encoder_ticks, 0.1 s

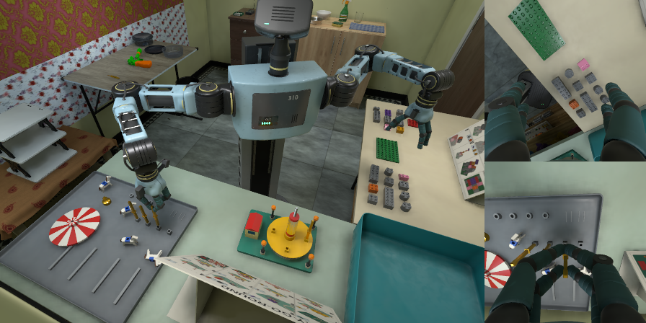R joints 90 109 -91 128 87 -92 -38, 299 -441 913, -3 -5 -100, 53 84 -6, 0, tips 19 -6 130, 19 5 130, -19 9 130, -19 -9 131. L joints 84 142 -75 131 -79 96 13, 168 505 977, 0 -1 -100, 92 39 0, 112, tips 19 66 131, 19 -66 131, -19 -66 131, -19 66 131. Torso joints 646. Base. Camera 838 -254 1575, -72 12 -69, 16 99 1
3076,3286,1018,3508,3043,998,1614,0,19,-6,130,19,5,130,-19,9,130,-19,-9,131,3008,3658,1197,3535,1154,3137,2201,112,19,66,131,19,-66,131,-19,-66,131,-19,66,131,646,0,0,2048

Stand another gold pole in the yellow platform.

3081,3283,1029,3508,3052,983,1616,0,19,1,127,19,-7,124,-19,-4,124,-19,6,124,3008,3658,1197,3535,1154,3137,2201,112,19,66,131,19,-66,131,-19,-66,131,-19,66,131,646,0,0,2048
